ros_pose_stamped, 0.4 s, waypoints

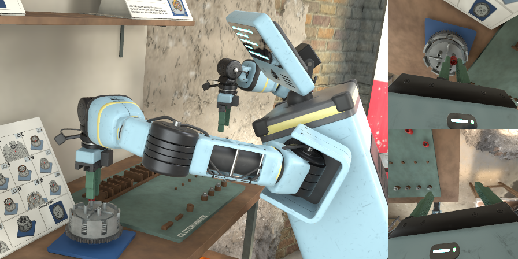R 417 -359 191, 0 0 -100, 11 -99 0, 100. L 549 328 129, 0 0 -100, 12 -99 0, 15. Base. Camera -59 1377 602, 31 -92 -24, -94 -34 9
right_pose: {position: {x: 0.4168, y: -0.3585, z: 0.1915}, orientation: {x: -0.998, y: -0.056, z: 0.001, w: 0.002}}
right_gripper: {position: 0.1002}
left_pose: {position: {x: 0.5492, y: 0.3284, z: 0.1290}, orientation: {x: 0.998, y: 0.059, z: -0.001, w: 0.001}}
left_gripper: {position: 0.0153}
base: {forward: 0.0000, left: 0.0000, turn_left: 0.000}

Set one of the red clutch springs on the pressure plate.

left_pose: {position: {x: 0.5490, y: 0.3287, z: 0.1247}, orientation: {x: 0.998, y: 0.059, z: -0.001, w: 0.001}}
left_gripper: {position: 0.0005}
